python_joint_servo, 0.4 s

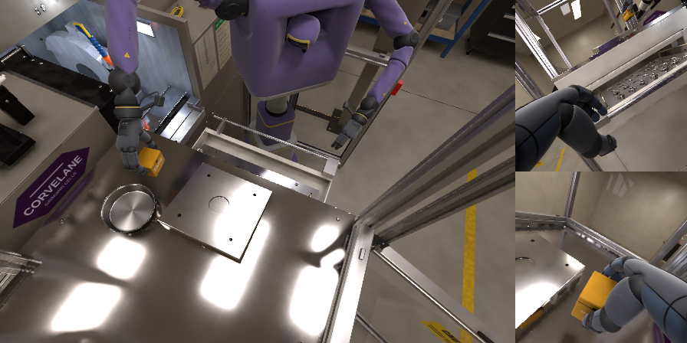R joints -19 130 -28 90 12 5 150, 460 -629 1414, 28 16 -94, 79 -59 14, 54, tips 16 6 106, 26 76 106, 7 76 106. L joints 50 40 -94 89 16 0 55, 436 78 1124, 10 -45 -89, -63 66 -40, 36, tips 17 -15 106, 26 -66 107, 7 -66 107. Torso joints 702. Camera 890 -497 2013, -43 20 -88, 36 93 4
right.servo_j([-0.333, 2.271, -0.490, 1.573, 0.206, 0.084, 2.619])
right.gripper.move(0.054)
right.move_thumb(0.016, 0.006, 0.106)
right.move_index(0.026, 0.076, 0.106)
right.move_middle(0.007, 0.076, 0.106)
left.servo_j([0.875, 0.690, -1.635, 1.547, 0.283, 0.004, 0.956])
left.gripper.move(0.036)
left.move_thumb(0.017, -0.015, 0.106)
left.move_index(0.026, -0.066, 0.107)
left.move_middle(0.007, -0.066, 0.107)
torso.move(0.702)

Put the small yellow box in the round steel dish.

right.servo_j([-0.682, 2.312, -0.390, 1.116, 0.323, 0.292, 2.750])
right.gripper.move(0.039)
right.move_thumb(0.020, 0.043, 0.097)
right.move_index(0.026, 0.050, 0.101)
right.move_middle(0.007, 0.061, 0.105)
left.servo_j([0.902, 0.689, -1.663, 1.534, 0.296, 0.035, 0.968])
left.move_index(0.026, -0.065, 0.106)
